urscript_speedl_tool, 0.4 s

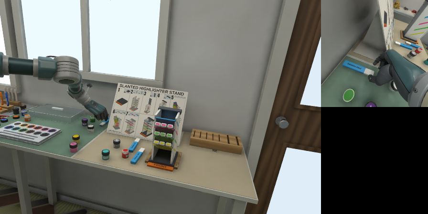R -315 490 1168, 9 93 37, 97 0 -25, 22, tips 15 21 124, 15 73 125, 6 43 74, -10 41 66, -22 39 59. Base. Camera 542, 3 32 95, 100 -8 0

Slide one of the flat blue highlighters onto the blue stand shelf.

speedl(in_tool([-0.030, -0.006, 0.068, 0.01, 0.00, -0.02]), a=5)
rq_move(197)
set_thumb([0.000, 0.000, 0.000])
set_index([0.000, 0.000, 0.000])
set_middle([0.000, 0.000, 0.000])
set_ring([0.000, 0.000, 0.000])
set_little([0.000, 0.000, 0.000])
set_base([0.000, 0.000, 0.000])
